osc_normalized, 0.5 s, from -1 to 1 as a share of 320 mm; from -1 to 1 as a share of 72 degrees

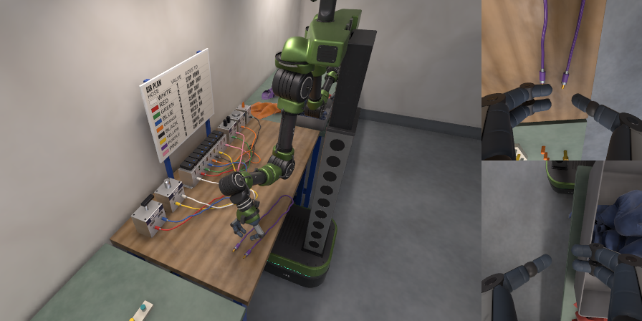R -45 -617 102, -4 17 -99, 98 18 0, 27, tips 0 -22 129, 12 21 131, -12 21 130. L 109 605 85, -2 14 -99, -99 15 4, 26, tips 0 22 130, 12 -21 131, -12 -21 130. Base. Camera -154 1186 969, 34 -71 -62, -91 -42 -3

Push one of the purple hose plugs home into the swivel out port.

[-0.003, 0.003, 0.002, -0.001, -0.001, 0.000, 0.57, 0.000, 0.000, 0.000, 0.000, 0.000, 0.000, 0.000, 0.000, 0.000, 0.006, -0.002, -0.001, -0.005, -0.003, -0.004, 0.58, 0.000, 0.000, 0.000, 0.000, 0.000, 0.000, 0.000, 0.000, 0.000, -0.003, 0.003, 0.000]
